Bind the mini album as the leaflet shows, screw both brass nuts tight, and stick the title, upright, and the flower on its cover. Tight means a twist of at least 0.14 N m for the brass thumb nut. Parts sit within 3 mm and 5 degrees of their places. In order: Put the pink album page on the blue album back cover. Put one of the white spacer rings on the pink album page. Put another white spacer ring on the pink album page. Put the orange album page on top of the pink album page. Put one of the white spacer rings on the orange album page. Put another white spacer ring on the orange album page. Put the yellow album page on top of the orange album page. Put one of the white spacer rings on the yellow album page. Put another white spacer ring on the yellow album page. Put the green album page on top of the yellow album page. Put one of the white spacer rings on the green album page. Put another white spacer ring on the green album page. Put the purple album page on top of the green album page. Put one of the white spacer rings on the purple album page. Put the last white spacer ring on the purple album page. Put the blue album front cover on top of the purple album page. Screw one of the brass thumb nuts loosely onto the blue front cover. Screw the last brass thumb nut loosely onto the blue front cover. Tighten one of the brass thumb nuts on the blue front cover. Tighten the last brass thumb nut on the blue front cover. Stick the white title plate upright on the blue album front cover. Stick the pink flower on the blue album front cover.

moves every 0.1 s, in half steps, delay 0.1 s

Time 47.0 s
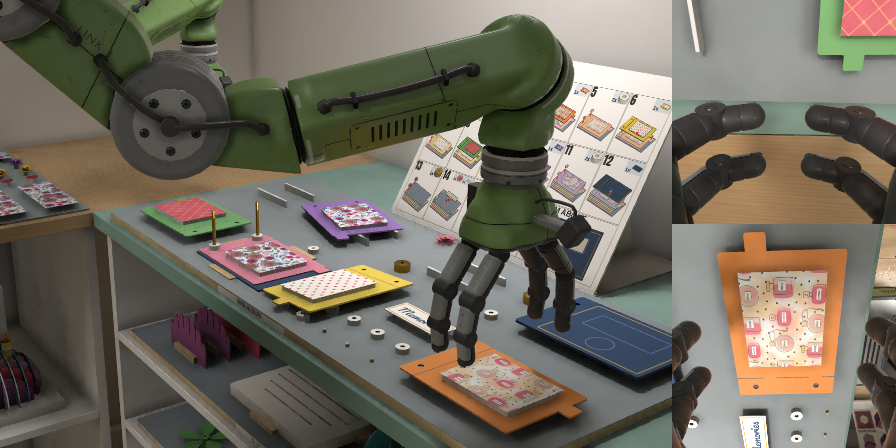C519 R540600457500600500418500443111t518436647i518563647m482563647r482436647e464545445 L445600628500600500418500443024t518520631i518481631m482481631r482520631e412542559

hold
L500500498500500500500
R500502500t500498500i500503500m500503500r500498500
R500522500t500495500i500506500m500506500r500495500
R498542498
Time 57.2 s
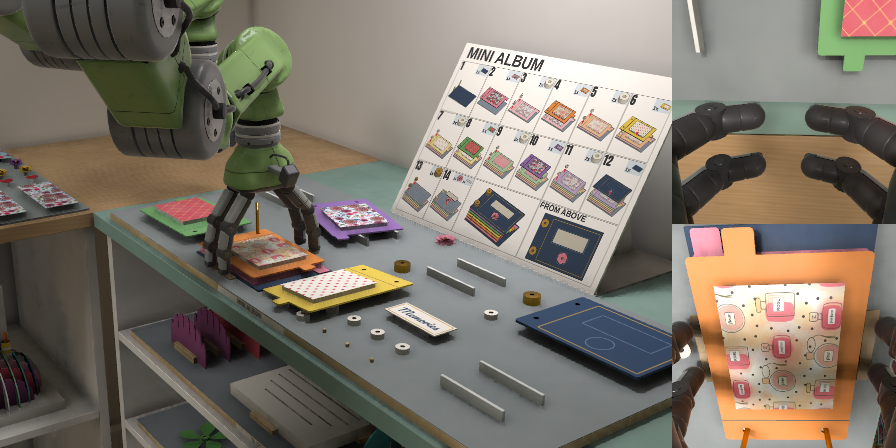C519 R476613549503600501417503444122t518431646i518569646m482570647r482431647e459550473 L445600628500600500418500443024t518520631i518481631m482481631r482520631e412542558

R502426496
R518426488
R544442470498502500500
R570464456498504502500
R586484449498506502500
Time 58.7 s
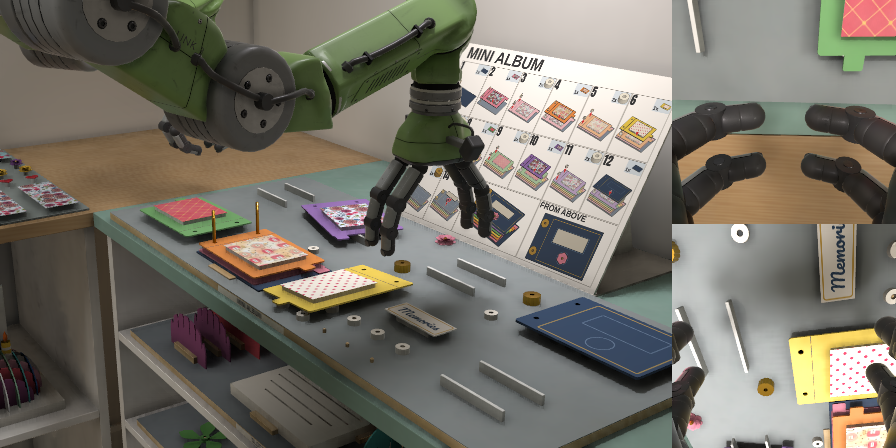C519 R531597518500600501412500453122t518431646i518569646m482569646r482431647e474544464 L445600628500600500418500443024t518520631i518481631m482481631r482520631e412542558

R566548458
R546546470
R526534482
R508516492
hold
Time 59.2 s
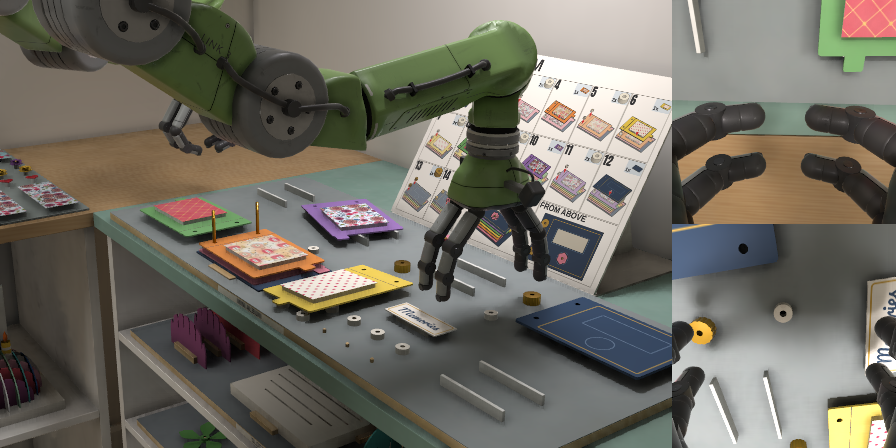C519 R544607510500600500411500454122t518431646i518569646m482569646r482431647e482545464 L446600628500600500418500443024t518520631i518481631m482481631r482520631e412542558

R496500500502500500500
hold
R500500498
hold
R500498498t500498500i500501500m500501500r500498500
Rt500497500i500503500m500503500r500497500
Rt500496500i500504500m500504500r500496500
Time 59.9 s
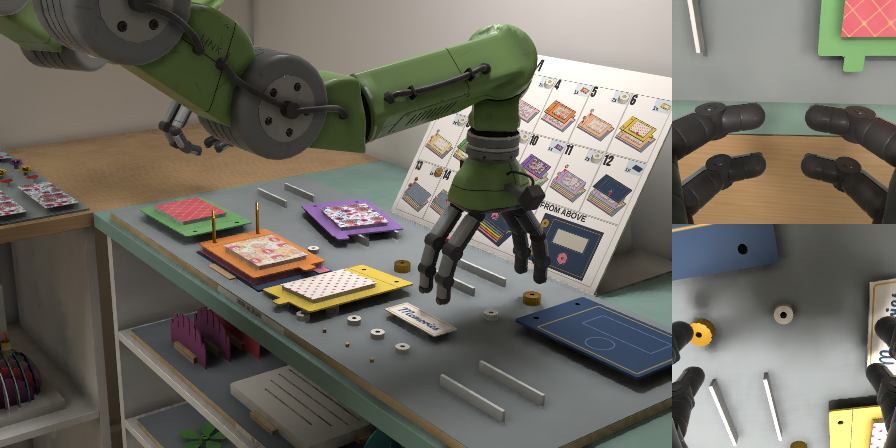C519 R544608510500600501411500454124t518430646i518570646m482570646r482430647e481546464 L446600628500600500418500443024t518520631i518481631m482481631r482520631e412542558

Rt500497500m500504500r500497500
Ri500502500
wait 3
Rt500507500i500493500m500494500r500506500
Rt500512500i500488500m500488500r500511500
Rt500512500i500488500m500488500r500511500
Rt500509500i500488500m500488500r500511500
Rt500506500i500488500m500488500r500511500
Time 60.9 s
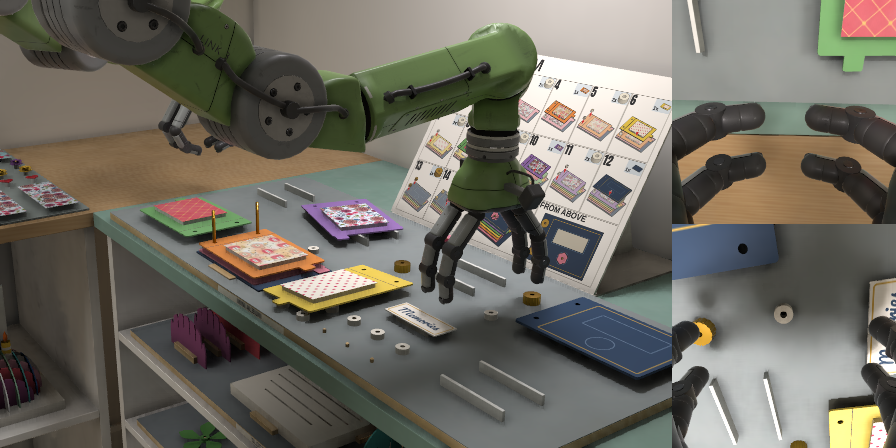C519 R544607510500600501411500454111t518437647i518563647m482564647r482436647e481545464 L445600628500600500418500443024t518520631i518481631m482481631r482520631e412542558

Rt500505500i500488500m500488500r500511500
Rt500505500i500488500m500488500r500511500
Rt500506500i500488496m500488497r500511499
Rt500507500i500488492m500488492r500511495
Rt500508500i500487486m500487487r500512490
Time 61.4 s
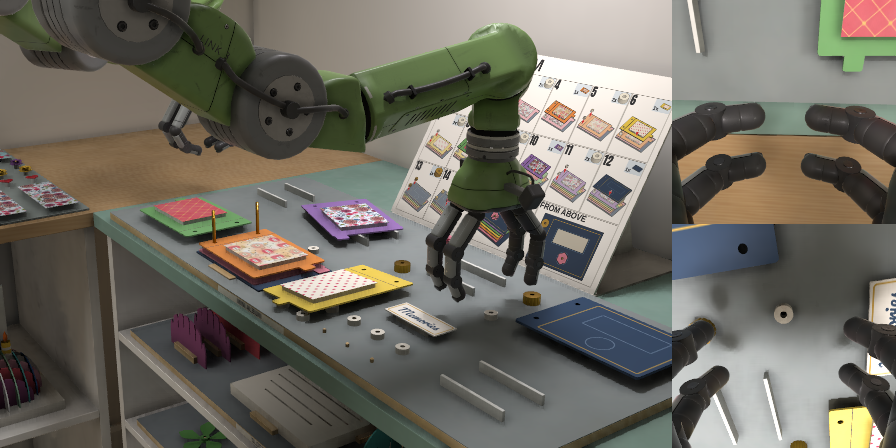C519 R544607510500600501411500454084t518446647i518546646m482547646r482452647e481545464 L446600628500600500418500443024t518520631i518481631m482481631r482520631e412542558

Rt500509498i500488487m500488487r500513485
Rt500509494i500489491m500489491r500511488
Rt500509491i500490497m500490496r500510493
Rt500510488i500494499m500491499r500510498
Rt500512489i500495500m500494499r500506499
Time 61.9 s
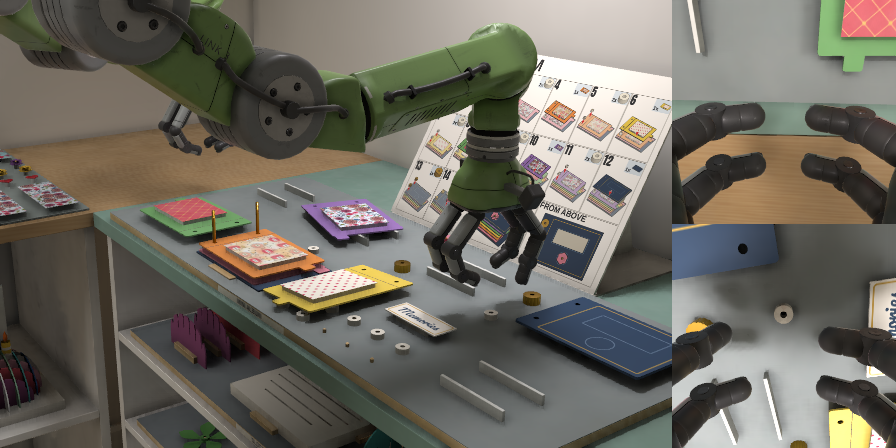C519 R544607510500600501411500454051t518460641i518527631m482528631r482471631e481545464 L446600628500600500418500443024t518520631i518481631m482481631r482520631e412542558

Rt500510493i500495500m500495500r500505500
Rt500508497i500495500r500505500
Rt500507499r500504500
Rt500506500
Rm500499500
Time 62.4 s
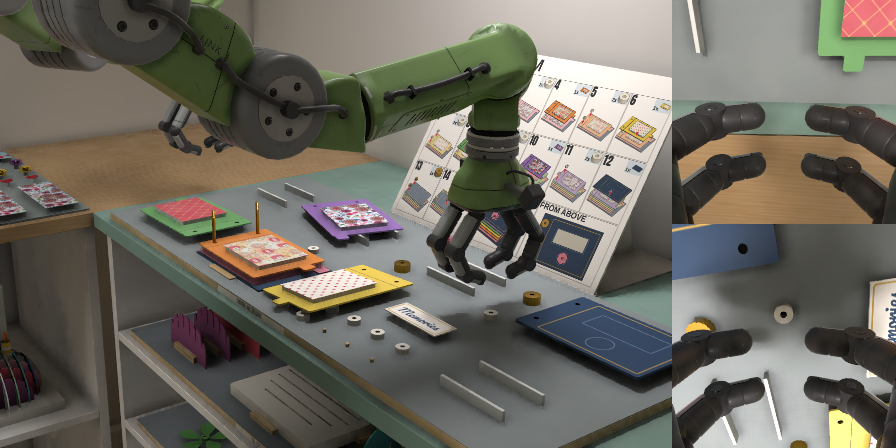C519 R544607510500600501411500454029t518475631i518520631m482520631r482480631e481545464 L446600628500600500418500443024t518520631i518481631m482481631r482520631e412542558

Rt500499500
Rt500501498i500496498m500495498r500504498
Rt500502500i500501500m500499500r500501500
Rt500503499i500497499m500497499r500503499
Rt500502501i500502501m500502501r500498501
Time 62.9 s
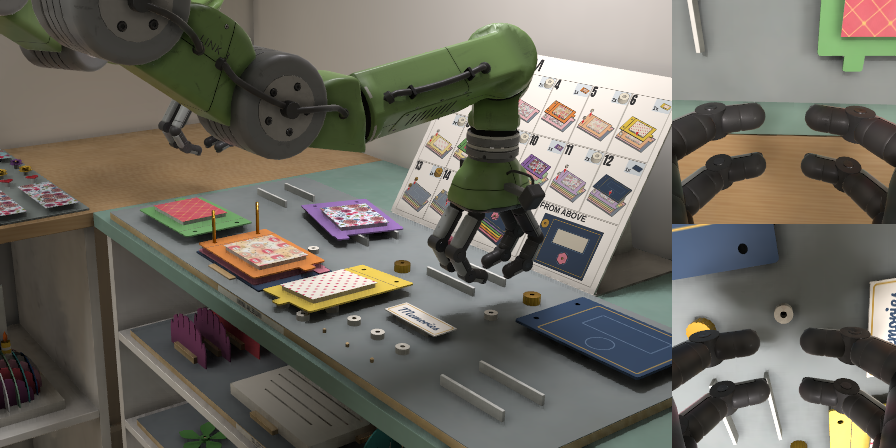C519 R544607510500600501411500454023t518479630i518518630m482518630r482482630e481545464 L446600628500600500418500443024t518520631i518481631m482481631r482520631e412542558

hold
hold
R498514498
R500530498
R500538498
R500534498
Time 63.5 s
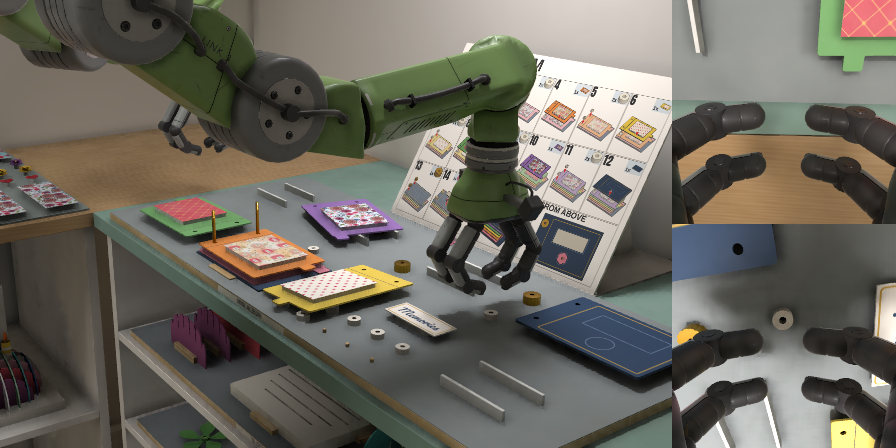C519 R544612510499600500411500454023t518481631i518519630m482519631r482481631e482546464 L445600628500600500418500443024t518520631i518481631m482481631r482520631e412542558

R498530498
R498524498
R498514498
hold
hold
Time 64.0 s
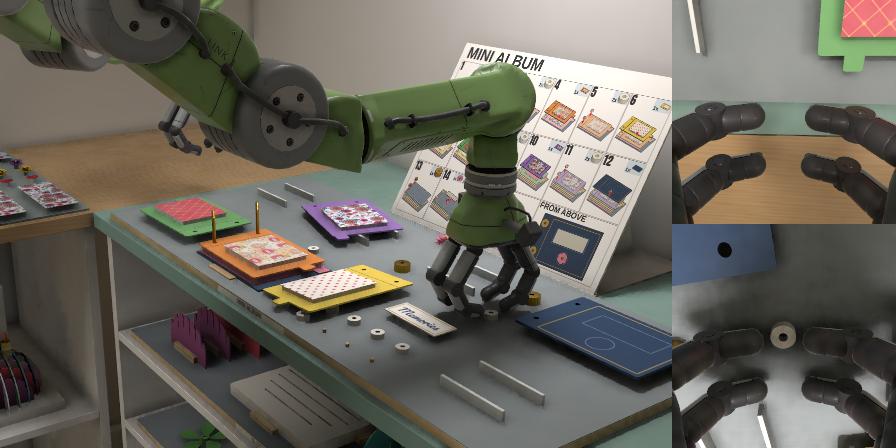C519 R544618510500600500411500454023t518481631i518519630m482519631r482481631e482548464 L446600628500600500418500443024t518520631i518481631m482481631r482520631e412542558

hold
Rt500506500i500495500m500495500r500505500
hold
Ri500495500m500495500r500505500
Rt500503500i500495500m500495500r500505500
Rt500502500i500495500m500495500r500505500
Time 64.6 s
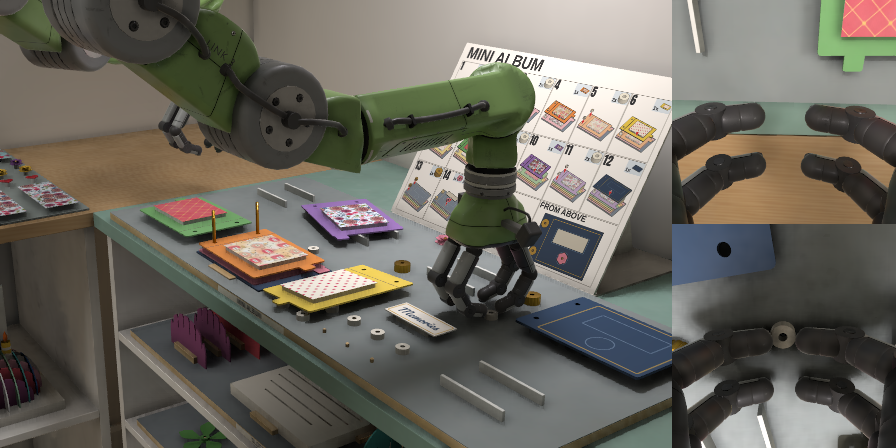C519 R544618510500600501411500454013t518486631i518515631m482514631r482485631e482548464 L446600628500600500418500443024t518520631i518481631m482481631r482520631e412542558

Rt500503500i500495500m500495500r500505500
Rt500498500i500500499m500495500r500505500
Ri500500499m500495500r500505500
Rm500495500r500505500
R500500498t500502499i500497499m500498499r500501499
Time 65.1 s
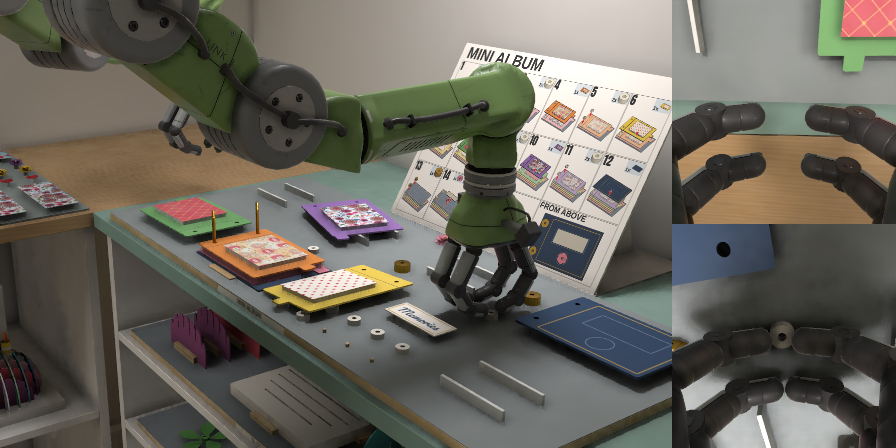C519 R544618510500600501411500454012t518485631i518513630m482507631r482492631e482548464 L445600628500600500418500443024t518520631i518481631m482481631r482520631e412542558

Rt500506498i500494498m500496497r500504497
Rt500503499i500498500m500497499r500503499
Ri500497499m500496499r500504499
R498494498t500504498i500494496m500494497r500506497
R500482498i500493496m500493496r500507496
R500466498t500505498i500492496m500492496r500507496
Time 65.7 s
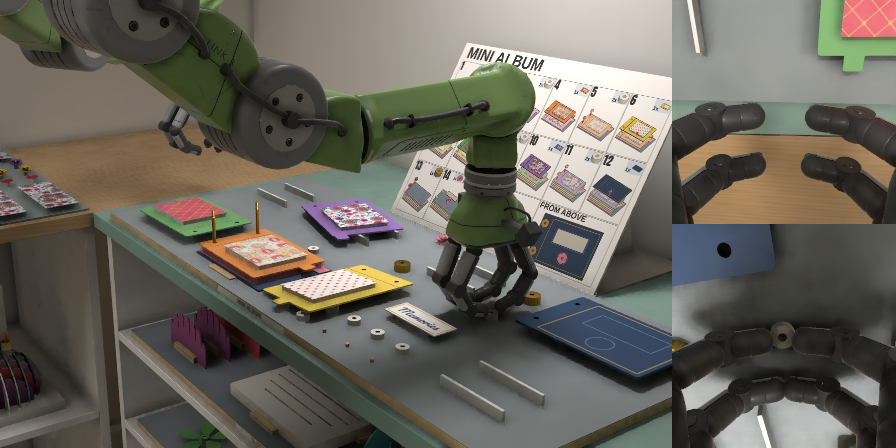C519 R544618510500600501411500454010t518487631i518513631m482506631r482494631e482548464 L445600628500600500418500443024t518520631i518481631m482481631r482520631e412542558

R500448498t500505497
R496432500m500493496
R492420502
R472428514
R442450536e478482508 Le502502502
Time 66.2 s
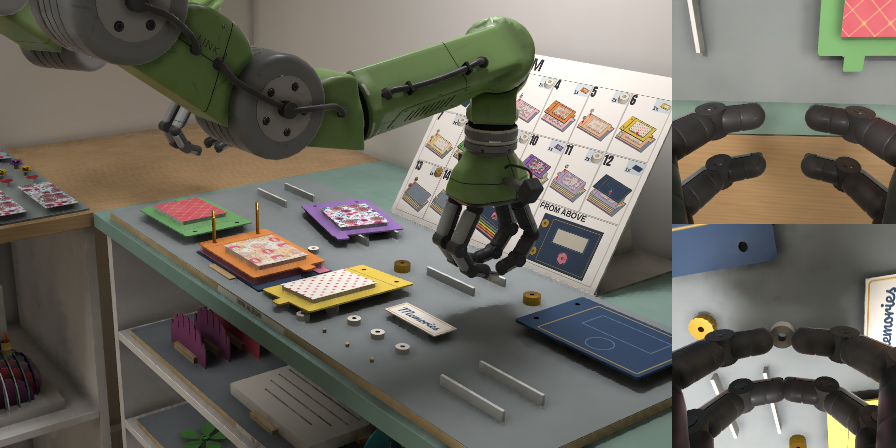C519 R543604510500600501411501454010t518487631i518512631m482505631r482494631e481545463 L446600628500600500418500443024t518520631i518481631m482481631r482520631e412542558

R416476551
R406490557
R402498557
R402500557
R402500557
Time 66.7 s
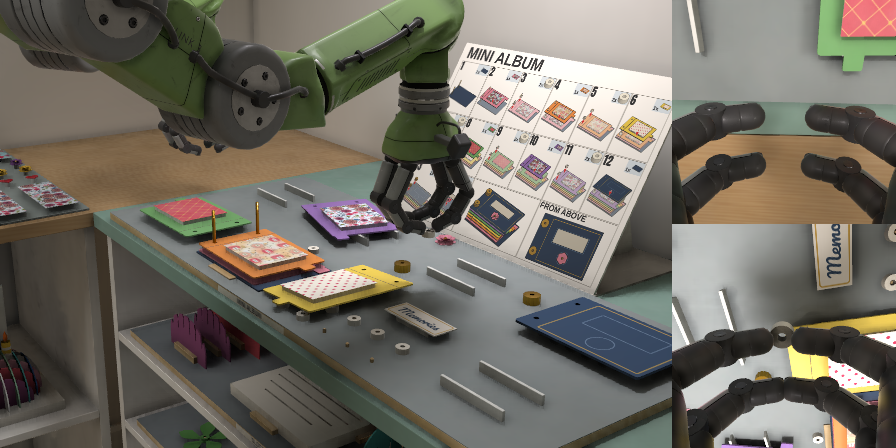C519 R523597523501600500411501454010t518487631i518512631m482505631r482494631e472544465 L445600628500600500418500443024t518520631i518481631m482481631r482520631e412543558

R404500557
R404498559
R404498559
R402500557
R402500557
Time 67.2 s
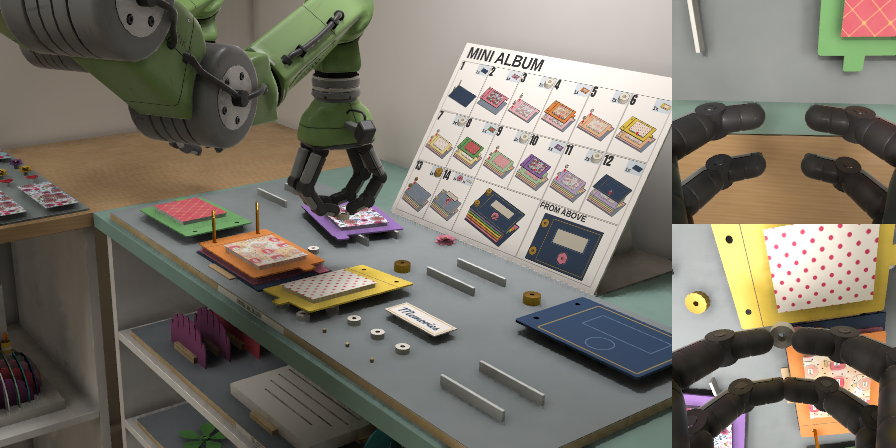C519 R497597539500600500411500454010t518487631i518512631m482505631r482494631e465545469 L445600628500600500418500443024t518520631i518481631m482481631r482520631e412543558

R404498557
R404498557
R404498557
R404498557
R410498555
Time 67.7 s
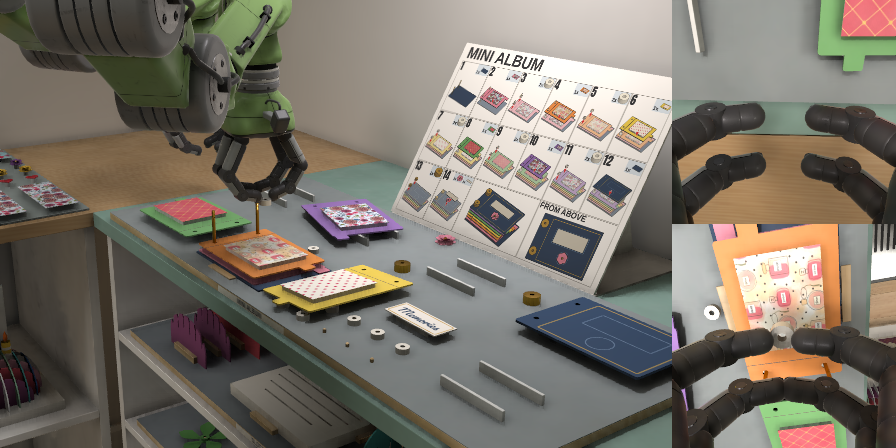C519 R472597555500600500411500454010t518487631i518512631m482505631r482494631e459544479 L445600628500600500418500443024t518520631i518481631m482481631r482520631e412543558

R422498547
R444498532
R474498514
hold
hold
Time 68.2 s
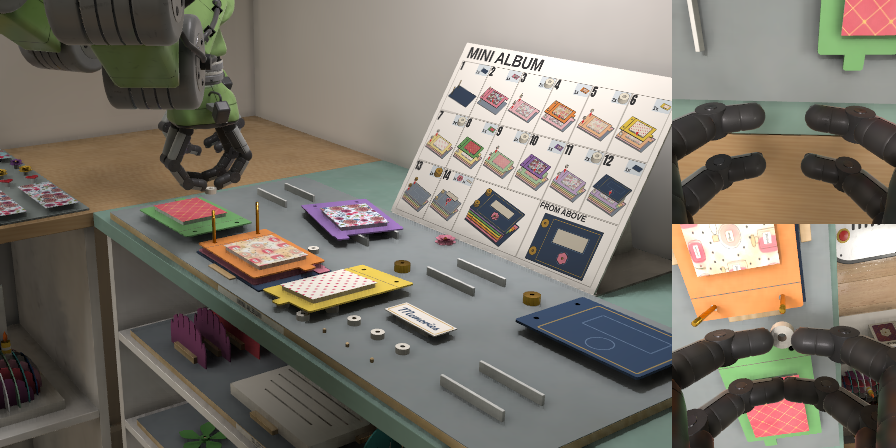C519 R454597566500600500411500454010t518487631i518512631m482505631r482494631e454541489 L445600628500600500418500443024t518520631i518481631m482481631r482520631e412543558

hold
hold
R502510492
R504520488
R504524488
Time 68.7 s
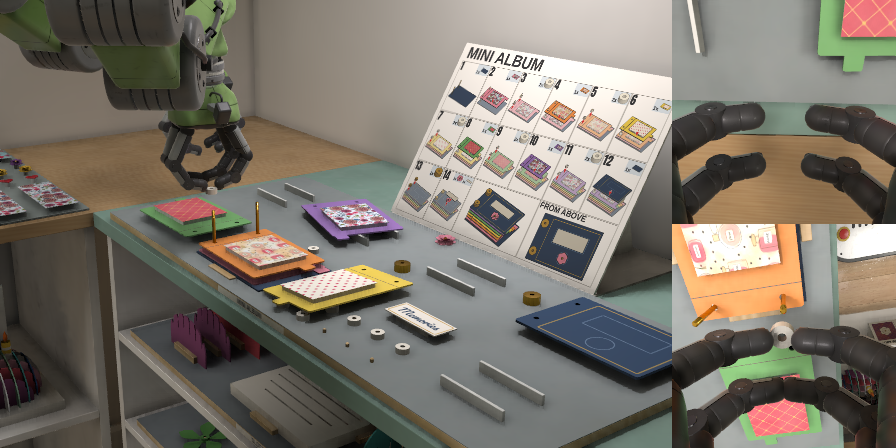C519 R455597566500600501411500454010t518487631i518512631m482505631r482494631e454541488 L445600628500600500418500443024t518520631i518481631m482481631r482520631e412543558

R502520492
R500516494
R500514496
R500514498
R500512498
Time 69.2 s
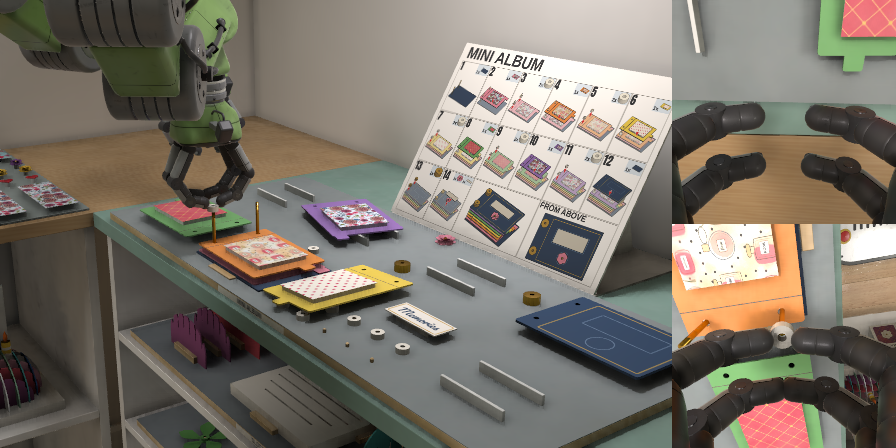C519 R455603564500600500411500454010t518487631i518512631m482505631r482494631e454543487 L445600628500600500418500443024t518520631i518481631m482481631r482520631e412543558

hold
R500500498
hold
hold
R500512498
R500528498
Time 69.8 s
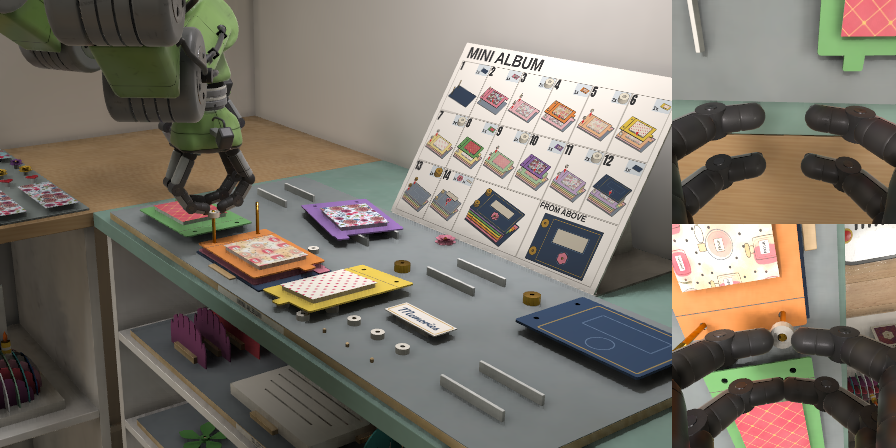C519 R455605564500600500411500454010t518487631i518512631m482505631r482494631e454544487 L445600628500600500418500443024t518520631i518481631m482481631r482520631e412543558

R500536496
R498534496
R498528496
R500520498
hold
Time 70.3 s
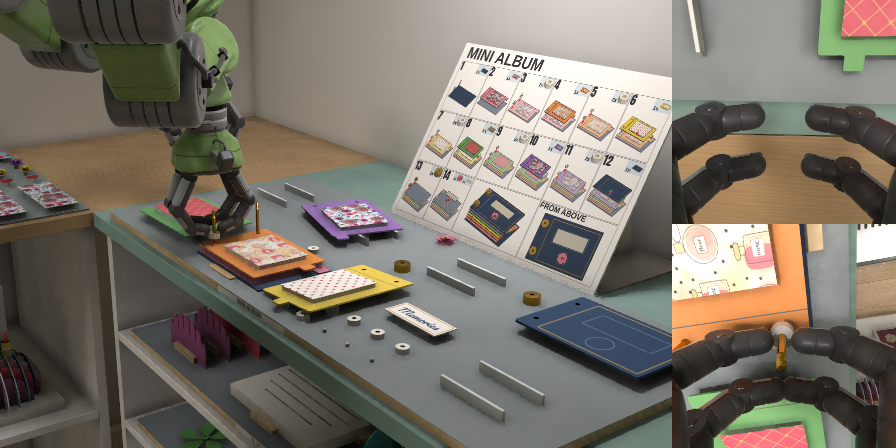C519 R455613564500600500411500454010t518487631i518512631m482505631r482494631e454545487 L445600628500600500418500443024t518520631i518481631m482481631r482520631e412543558

hold
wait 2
Rt500503498i500496498m500496498r500504498
Rt500499500i500499500m500499500r500501500
Ri500501500m500501500r500499500
Rt500498500i500502500m500502500r500498500
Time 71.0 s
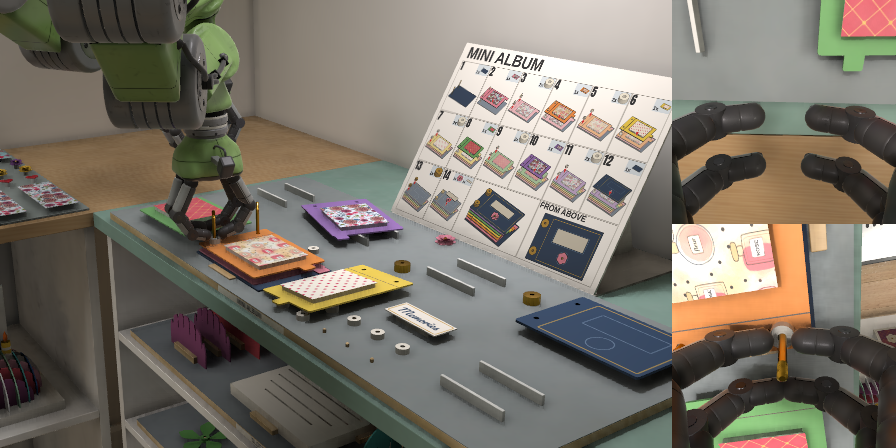C519 R455614564500600501411500454010t518486631i518512631m482506631r482493631e454545487 L445600628500600500418500443024t518520631i518481631m482481631r482520631e412543558

Rt500497500i500503500m500502499r500498499
Rt500494500i500507500m500510500r500491500
Rt500494500i500507500m500512500r500489500
Rt500497499i500504500m500511500
hold
